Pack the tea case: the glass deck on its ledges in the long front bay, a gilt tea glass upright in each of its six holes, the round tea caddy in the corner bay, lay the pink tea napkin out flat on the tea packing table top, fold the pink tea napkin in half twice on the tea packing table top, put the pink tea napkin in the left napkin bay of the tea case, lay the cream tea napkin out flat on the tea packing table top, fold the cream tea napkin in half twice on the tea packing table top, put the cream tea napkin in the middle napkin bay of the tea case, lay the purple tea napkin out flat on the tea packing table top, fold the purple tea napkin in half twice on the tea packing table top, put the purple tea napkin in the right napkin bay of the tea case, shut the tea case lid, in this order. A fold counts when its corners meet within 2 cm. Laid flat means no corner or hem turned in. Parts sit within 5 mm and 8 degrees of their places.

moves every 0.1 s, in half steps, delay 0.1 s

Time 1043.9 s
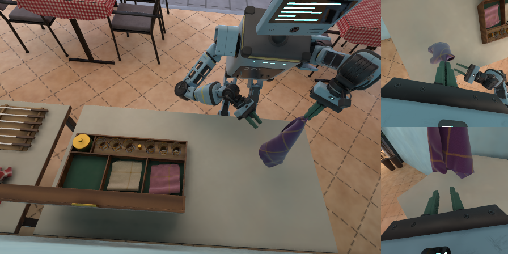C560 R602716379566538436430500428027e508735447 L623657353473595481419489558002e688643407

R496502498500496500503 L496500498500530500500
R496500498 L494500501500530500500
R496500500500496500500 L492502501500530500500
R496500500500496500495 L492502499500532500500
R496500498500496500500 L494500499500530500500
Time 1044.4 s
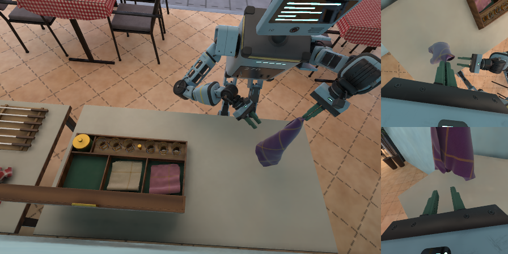C560 R601717378569538438433500426030e506734448 L621657352469595490439489579002e683645406

L494502501498530500500
R498500500500498500500 L494502501498530500500
R498500502500496500500 L494500499500528500500
R496500500 L494498499500522500500
L496500500500516500500
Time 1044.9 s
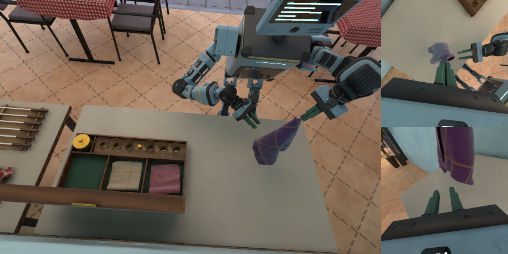C560 R600717378570538440435500424025e504732448 L619658352467594498463489592002e676645407

L500500500500510500500
R500500500
hold
hold
hold
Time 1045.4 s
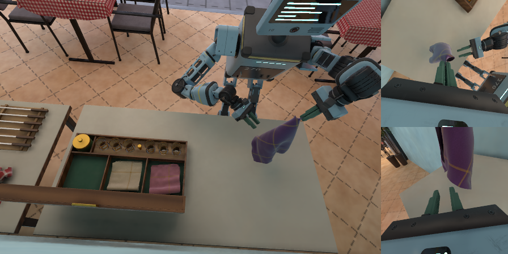C560 R600717378571538440435500424025e504732448 L619658352467594500469489594002e675645407

hold
hold
hold
hold
L500500500500502500500
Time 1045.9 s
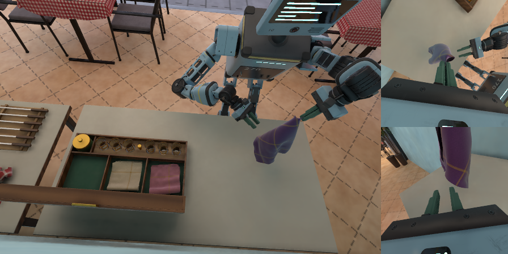C560 R600717378571538440435500424025e504732448 L619658352467594500469489594002e675645407

hold
hold
hold
hold
hold
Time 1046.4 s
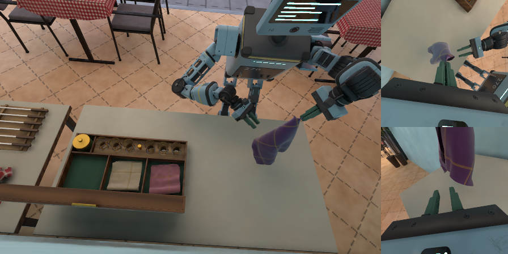C560 R600717378571538440435500424025e504732448 L619658352467594501470489595002e675645407

hold
hold
hold
hold
hold
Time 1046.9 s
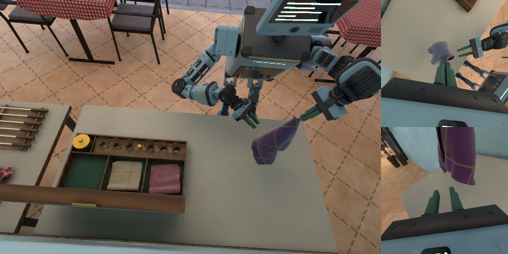C560 R600717378571538440435500424025e504732448 L619658352467594501470489595002e675645407

hold
hold
hold
hold
hold
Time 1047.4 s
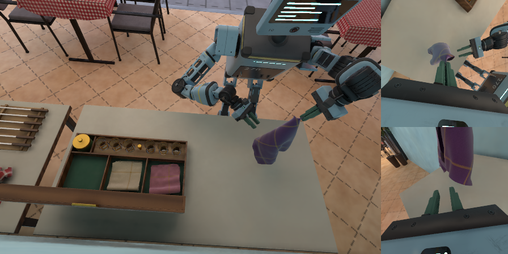C560 R600717378571538440435500424025e504732448 L619658352467594501470489595002e675645407

hold
hold
hold
hold
hold
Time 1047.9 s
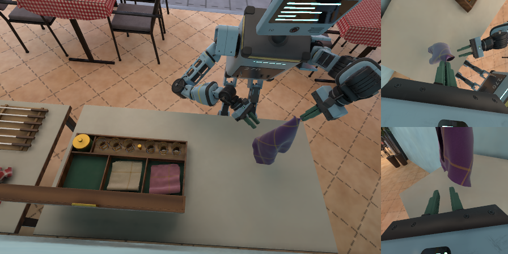C560 R600717378571538440435500424025e504732448 L619658352467594501470489595002e675645407

hold
hold
hold
hold
hold
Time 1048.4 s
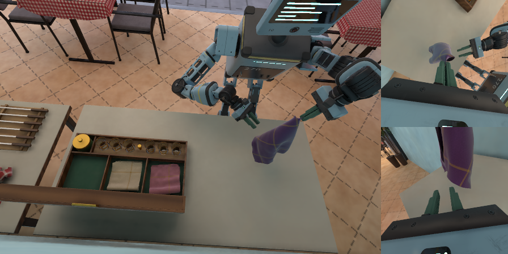C560 R600717378571538440435500424025e504732448 L619658352467594501470489595002e675645407

hold
hold
hold
hold
hold
hold
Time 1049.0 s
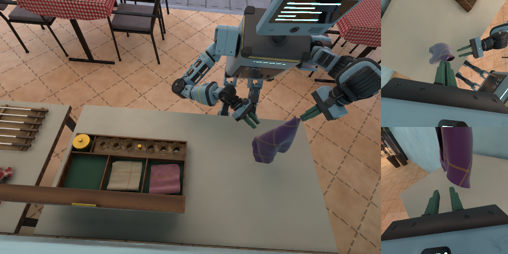C560 R600717378571538440435500424025e504732448 L619658352467594501470489595002e675645407

hold
hold
hold
hold
hold
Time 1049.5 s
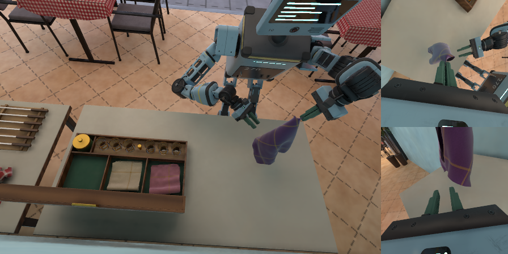C560 R600717378571538440435500424025e504732448 L619658352467594501470489595002e675645407

hold
hold
hold
hold
hold
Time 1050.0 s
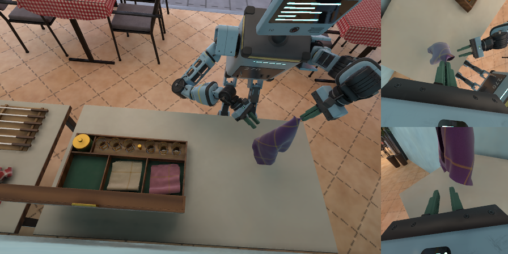C560 R600717378571538440435500424025e504732448 L619658352467594501470489595002e675645407

hold
hold
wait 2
R502500498498500498500
R506502496498502496500
R511504493496506496500
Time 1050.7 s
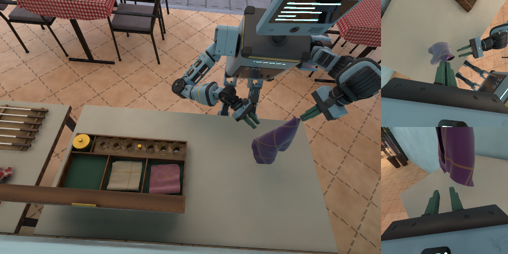C560 R601717378571536439435500424025e505733449 L619658352467594501470489595002e675645407

R517504489494510495500
R521502486491512491500
R523504484491512491504
R525504482489514491500
R525506482489514491500
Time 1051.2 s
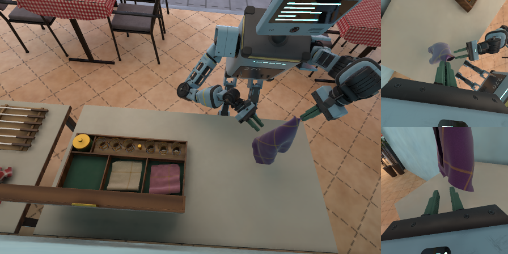C560 R606718374566526429427499432029e515743449 L619658352467594501470489595002e675645407

R527506484489514491500
R527504486489514491500
R523504486491512491500
R519504488493510493500e541526511
R513504493494508495503e529518508
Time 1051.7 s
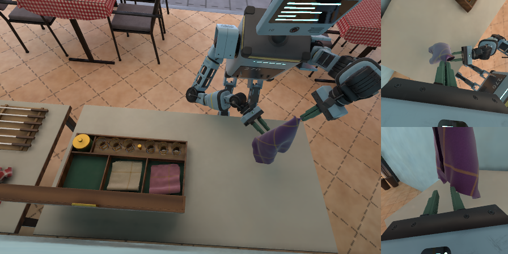C560 R612719370559515421420500440029e526751452 L619658352467594501470489595002e675645407

R507504493496506496500e519512506
R507502491e514504499
R509502487500500500496e513500491
R514502481e517500485 L500500498
R518502476e521498482
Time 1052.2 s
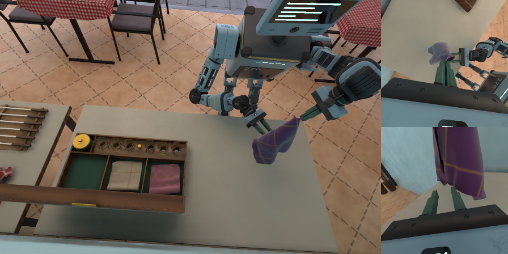C560 R615720367557512419418500442028e532754453 L619658352467594501470489595002e675645407

R516502479e517496485
R511504485e511498489
Re503498494
R500500498
hold
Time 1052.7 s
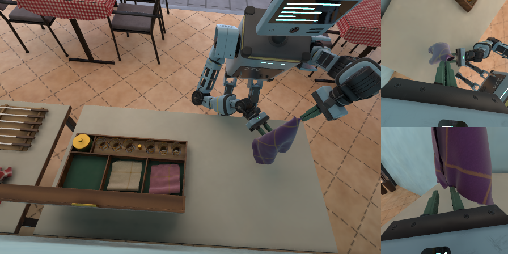C560 R618721363557512419418500442028e535754449 L619658352467594501470489595002e674645407

R500500500
hold
R502500498
R503500494
R507500489
R511502485
R514502479
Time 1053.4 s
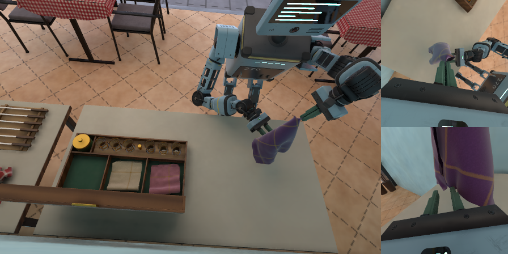C560 R620721361557512419418500442028e536753448 L619658352467594501470489595002e674645407

R516502477
R514502479
R513502483
R509502487
R505502492
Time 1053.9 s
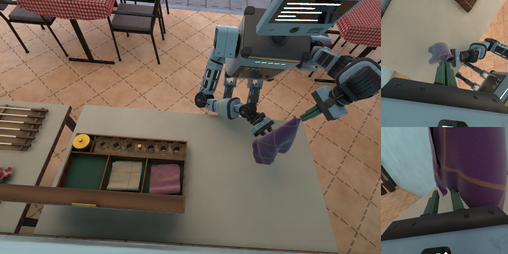C560 R624721356557512419418500442028e541752444 L619658352467594501470489595002e674645407

hold
hold
R500500500500500500491
hold
hold
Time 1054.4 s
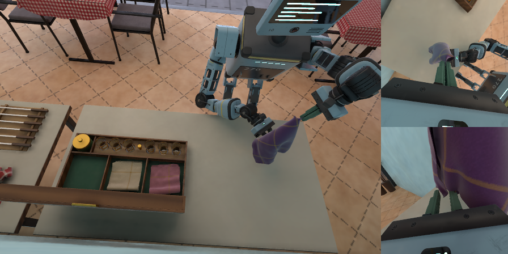C560 R624721355557512419418500442019e541752444 L619658352467594501470489595002e674645407

hold
R500500500500500500491
hold
hold
hold
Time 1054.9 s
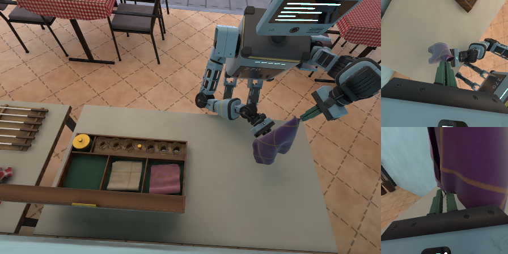C560 R624721355557512419418500442010e541752444 L619658352467594501470489595002e674645407

R500500500500500500495
R500500500500500500495
hold
hold
hold
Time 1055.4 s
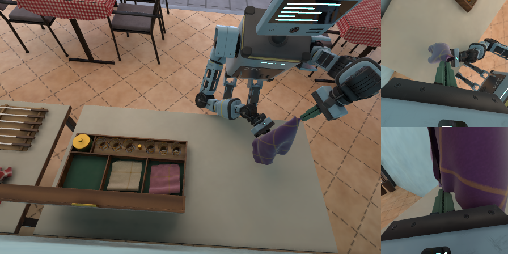C560 R624721355557512419418500442002e541752444 L619658352467594501470489595002e674645407

hold
hold
hold
hold
hold
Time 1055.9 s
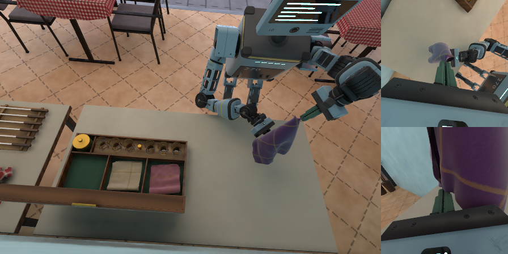C560 R624721355557512419418500442002e541752444 L619658352467594501470489595002e674645407

hold
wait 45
R496498500500500502500 L502500500500498500500
R490496499501500506500 L506498499500494500500
R482494498503500512500 L512498497502488500500
R476492496503500516500 L518498494504484502500
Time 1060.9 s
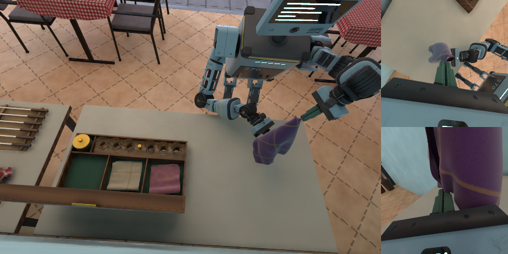C560 R622721355557514419418498442002e540751443 L620657352467594500466489594002e675645407

R471486494504500520500 L520498494504482502500e526496500
R469484495504500524500 L522500494504478502500
R470482497504500524500 L521500492502478502500
R468482497504498524500 L521504492504478502500
R467480495504498524500 L519504492504478502500
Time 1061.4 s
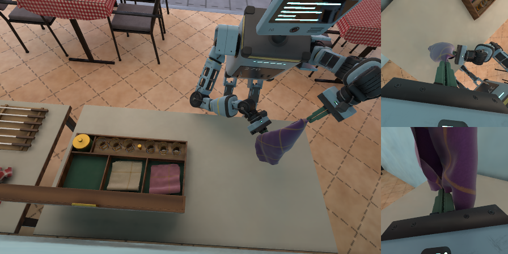C560 R613716354552529420421482442002e530740434 L626657350466594496448485584002e684645406

R467482495506498524500 L519504492504476502500
R471482494506498524500 L517504492504476502500
R473480494506496524500 L517506492504478504500
R473478494506496524500 L517508491504478504500
R471476494504496524500 L517508491504478504500
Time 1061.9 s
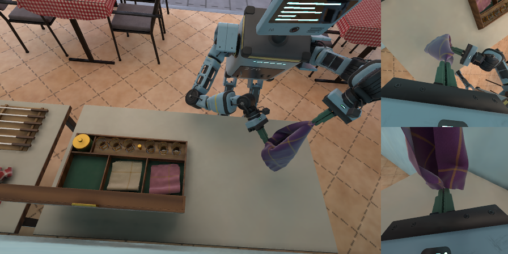C560 R606711352547543423427469439002e525730428 L630659348465593493432481571002e689646406

R471474494504496524500 L515508493504478504500
R473474492506496522500 L515508493504478502500
R475474492508496521500 L513508493504476504500
R475476494506494524500 L513508493504476504500e522500502
R478474496506494524500 L514510495504478504500
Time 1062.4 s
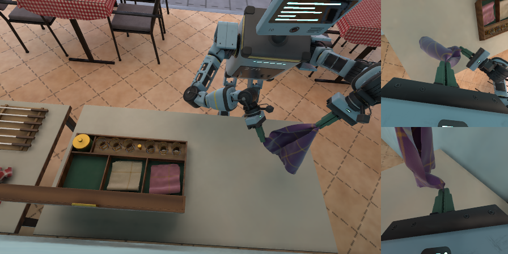C560 R598704350538557427440456434002e521715421 L635661346464593488418475552002e696648405

R476472496508494523500 L514510495504478504500
R477472494508494523500 L511514493504478504500
R477470492506494522500 L511514491504478506500
R479470494508494521500 L509514493504478506500
R482470496508492521500 L509512493504478506500
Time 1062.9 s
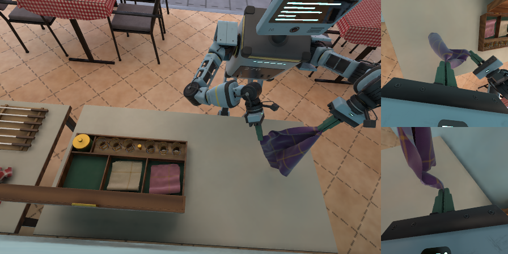C560 R591696349528569434454449427002e522702416 L638665344463592484410470533002e702651405

R484468495508492521500 L509512493504478506500
R483468493508492521500 L508514495504478504500
R483468493508492521500 L505516494504478504500
R481468494508492521500 L503516494504478506500
R483468493510492521500 L505516494505478508500e518506502
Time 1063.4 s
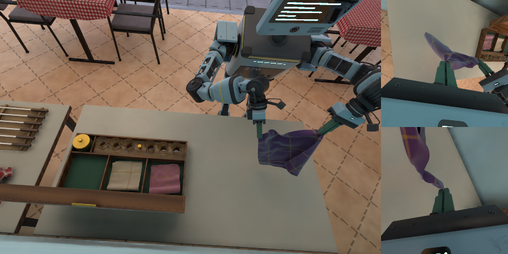C560 R587688347519578440469447421002e524692413 L640669342463591481407465514002e705653405

R485468491510492521500 L505516494504478506500e516502505
R485468491510492519500 L504516496506478505500
R485468493510490519500e512444497 L502516496506478505500
R488470495508492519500e506436501 L499518494504480506500
R492472495507494515500e504442506 L500514496503484506500
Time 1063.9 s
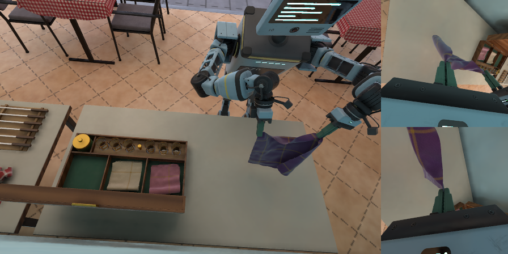C560 R582678345507586449488450414002e529675410 L641674341462590477409459491002e709655406

R494480497505496510500e506458501 L500508498502488504500
R496486498503496506500e501474506 L500504498
L500506498502498502500
L500500498500498502500
hold
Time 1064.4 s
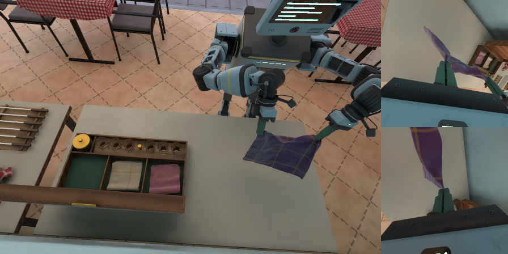C560 R581675344504588452493452412002e530668411 L641675340461589476411457485002e710656406

hold
hold
hold
hold
hold
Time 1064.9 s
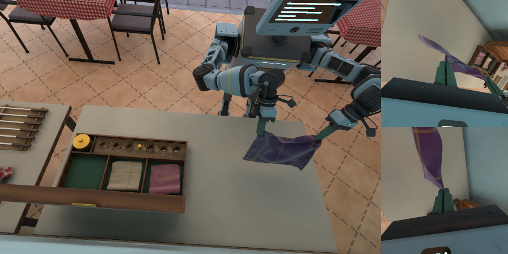C560 R581675344504588452493452412002e530669411 L641675340461589476411457485002e710656406

hold
hold
hold
hold
hold
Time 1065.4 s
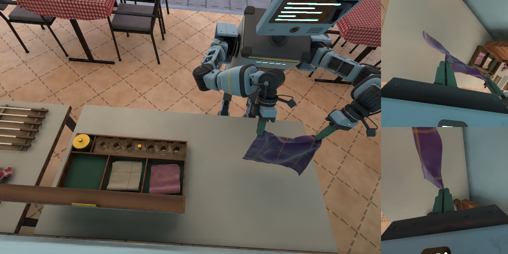C560 R581675344504588452493452412002e530669411 L641675340461589476411457485002e710656406

hold
hold
hold
hold
hold
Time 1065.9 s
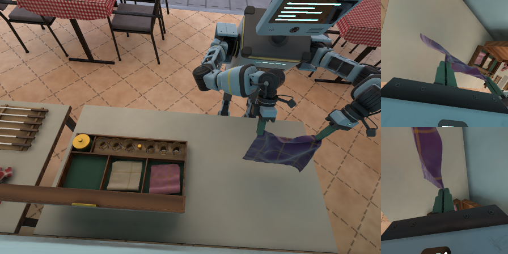C560 R581675344504588452493452412002e530669411 L641675340461589476411457485002e710656406

hold
hold
hold
hold
hold
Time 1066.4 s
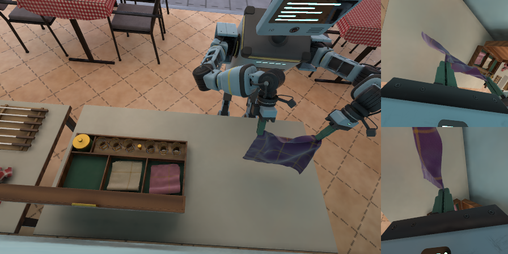C560 R581675344504588452493452412002e530669411 L641675340461589476411457485002e710656406

hold
hold
hold
hold
hold
hold
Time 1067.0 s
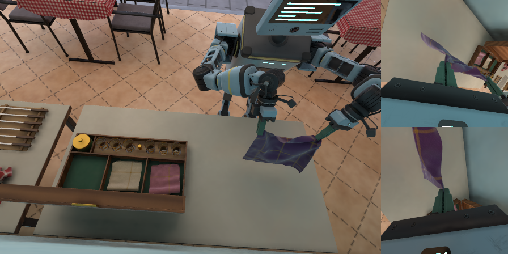C560 R581675344504588452493452412002e530669411 L641675340461589476411457485002e710656406

hold
L500500500502498500500
L500500500504496502500
L500500500506490505500
L500500500509486507500
L500498502511484509500
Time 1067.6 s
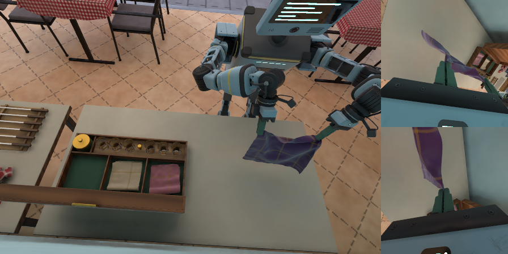C560 R581675344504588452493452412002e530669411 L641675340460589477413456478002e710656406

L502498502513482511500
R500500498 L502500500513480513500
L502500500513480511500
L502500500513480511500
R498500500 L500498500513482511500
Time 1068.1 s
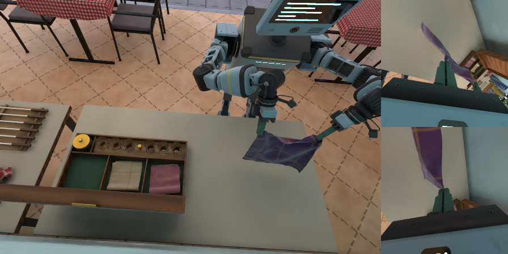C560 R581675344504588452493452412002e530669411 L642675340454587480425451456002e712658406

L500498500513482511500
L500498500513480511500
L500500500513480513500
R498500500 L502500500513480513500
R500500498 L502500498513480511500
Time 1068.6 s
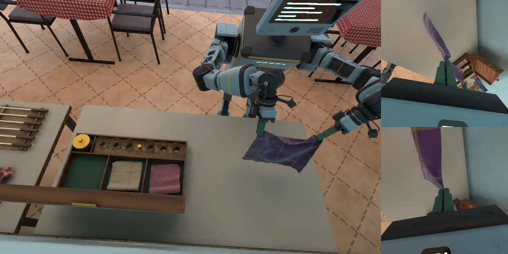C560 R581675344504588452493452412002e529669411 L642675340448584482441450437002e714659406

L500498500513480511500e510498505
L500500500513482511500
L502498500513482511500
L502500500513480511500
L502500500513480511500
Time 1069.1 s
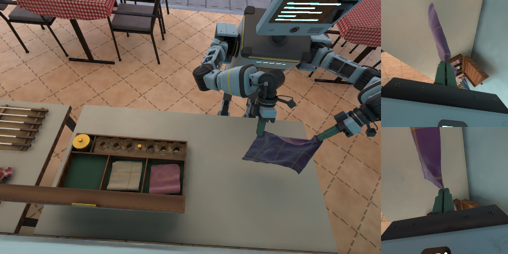C560 R581675344504588452493452412002e530669411 L642675340443580482459453422002e716660407

L502500500513480511500
L502498500513480511500
L502498500513480511500
R498500498 L502498500511482513500
L502500500513482513500
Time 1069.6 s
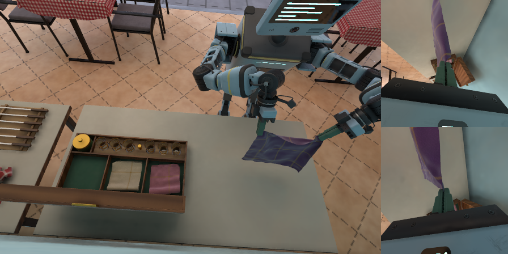C560 R581675344504588452493452412002e530669411 L643674340438576480480460411002e720662408

R500500500 L502500500513480511500
L502500500511482509500
L502500502509486509500
L500500502506490505500
L500500500504494504500
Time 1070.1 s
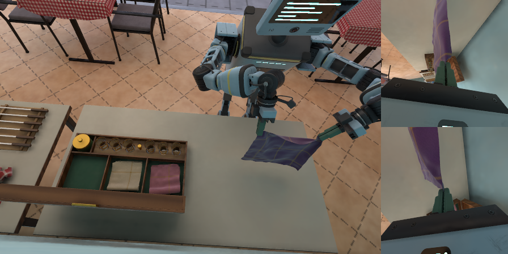C560 R581675344504588452493452412002e530669411 L643674341435572478495467406002e723663409

R498500500 L500500500502496502500
hold
L500500500
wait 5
R500502496 L500502496
R499508492 L501506492
